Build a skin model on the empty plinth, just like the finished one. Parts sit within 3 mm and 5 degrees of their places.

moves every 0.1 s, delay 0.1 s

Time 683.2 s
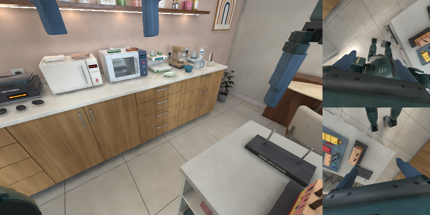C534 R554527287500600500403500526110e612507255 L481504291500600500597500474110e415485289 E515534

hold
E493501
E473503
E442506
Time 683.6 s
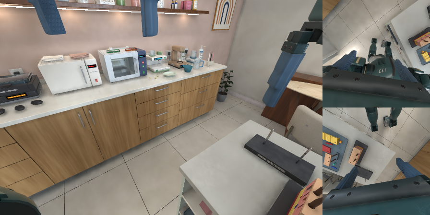C534 R552527289500600500403500523110e611507258 L479504291500600500597500477110e413485286 E513534

E408509
E378512
E359513
E350514
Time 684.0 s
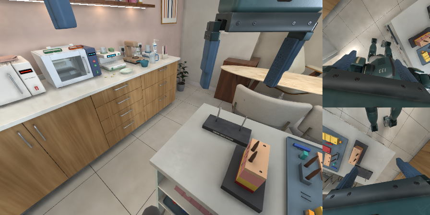C536 R520526307500600500402500479110e587506304 L454503277500600500598500521110e396484244 E488536

E355514
E371513
E399510
E434506
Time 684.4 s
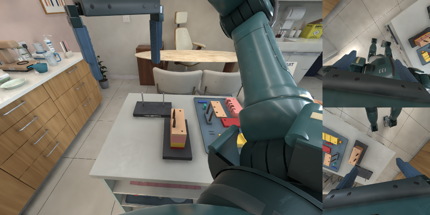C540 R475525307500600500429500430110e532504341 L434501246500600500571500571110e403483188 E455539

hold
hold
hold
hold
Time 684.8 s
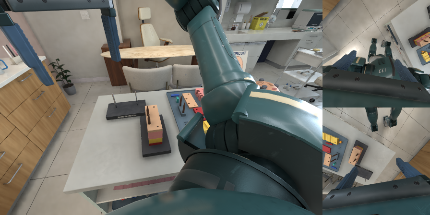C540 R465524304500600500438500421110e518504344 L433501238500600500562500579110e409482177 E448540

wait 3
R500501501500501500500e505496499
R500503503500503500500
R500504504500505500500e508496499
R499505505500506500500
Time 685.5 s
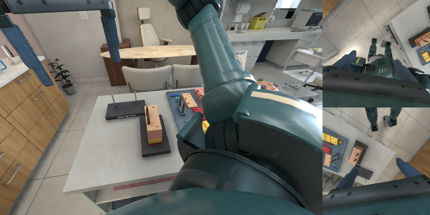C540 R465525304500600500436500423110e520503344 L433501238500600500562500579110e409482177 E448540

R499505506500507500500e509496498
R499507507500508500500e511495498
R498507508500509500500e513494497
R498508510500510500500e512495498
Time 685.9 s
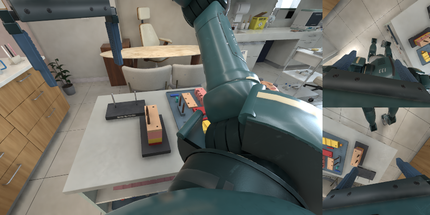C540 R465528307500600500428500431110e525501343 L433501238500600500562500579110e409482177 E448540

R498509511500511500500
R498510512500513500500
R498511513500514500500
R498511513500514500500
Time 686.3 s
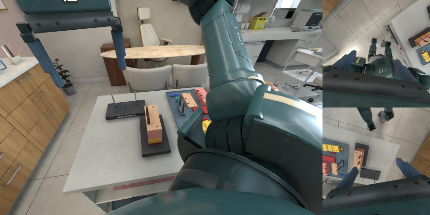C540 R464532312500600500417500444110e527502344 L433501238500600500562500579110e409482177 E448540

R498512514500514500500
R498512515500516500500e507504502
R498513516500517500500
R497513517501517500500
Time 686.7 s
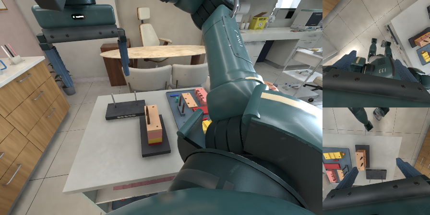C540 R463536318501600500407501464110e530504345 L433501238500600500562500579110e409482177 E448540

R497514517500517500500
R497515517500518501500
R497515517500518500500
R497515517500518500500
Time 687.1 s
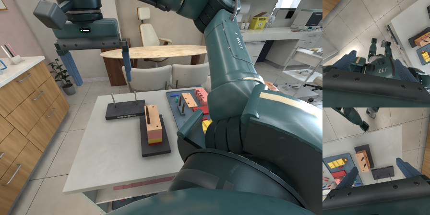C540 R462543325500600500401500489110e531507346 L433501238500600500562500579110e409482177 E448540

R497514518501519500500e504503502
R498514518501519500500
R497514518500519500500
R497515519500519500500
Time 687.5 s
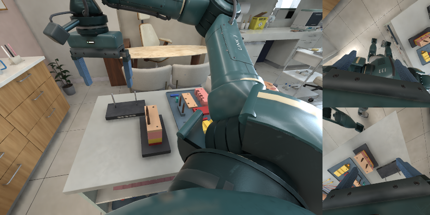C540 R461549332501600500401500516110e533510348 L433501238500600500562500579110e409482177 E448540

R497515520500519500500
R497514519500519501500
R498513518500519500500
R498513518501519500500e501502500
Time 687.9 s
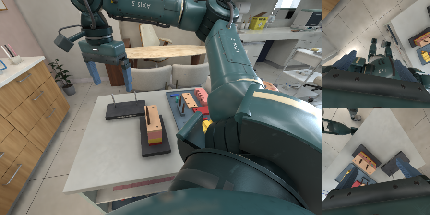C540 R460555340500600500410500543110e533513349 L433501238500600500562500579110e409482177 E448540

R498513518501518500500
R497513517500518500500
R497512516500518500500
R498512516500517500500
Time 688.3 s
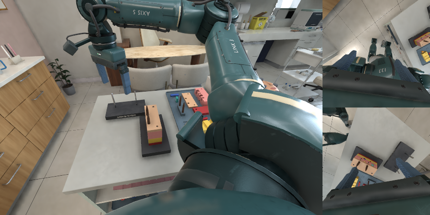C540 R459560348501600500425501566110e533513349 L433501238500600500562500579110e409482177 E448540

R498512515500517500500
R498511515500516501500
R498510514501515500500
R499510513501514500500
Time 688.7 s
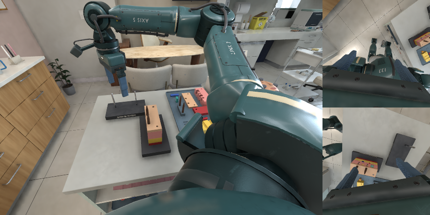C540 R458565354500600500443500582110e533515350 L433501238500600500562500579110e409482177 E448540

R498509512500514500500
R498507512500513500500
R498506511500512500500
R499505509500511500500
